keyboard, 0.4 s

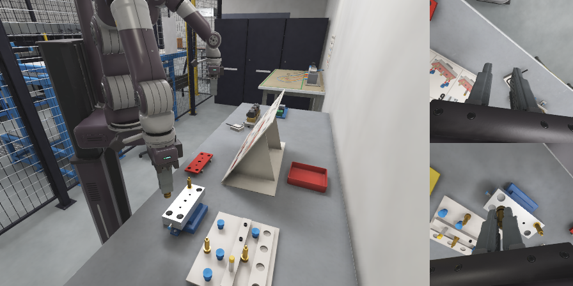R -120 347 431, 0 100 0, -46 0 89, 11. L -6 267 1035, 0 100 0, -9 0 100, 30. Base. Camera 1353, 0 47 89, 100 0 0

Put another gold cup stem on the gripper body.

R> f44 q1 x11 L> d1 s1
